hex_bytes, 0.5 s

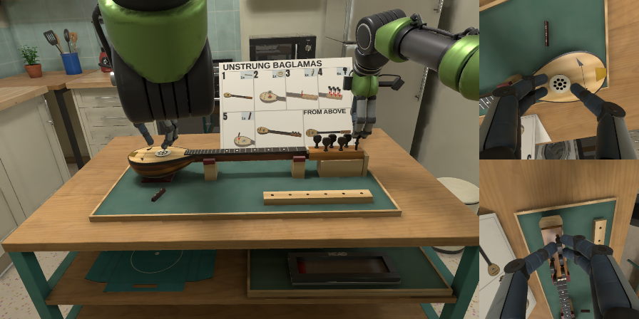R 280 277 699, -1 100 -8, -7 -8 -99, 4, tips 0 -10 144, 12 10 146, -12 10 145. L -219 284 710, 0 100 0, -92 0 39, 34, tips 0 26 145, 12 -25 146, -12 -25 147. Base. Camera 1289, -2 44 90, 100 5 0

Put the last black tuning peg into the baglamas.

8027F7827800800800FFF800800800800800800800800800800800800800800800BB5800800800800800800800800800800800800
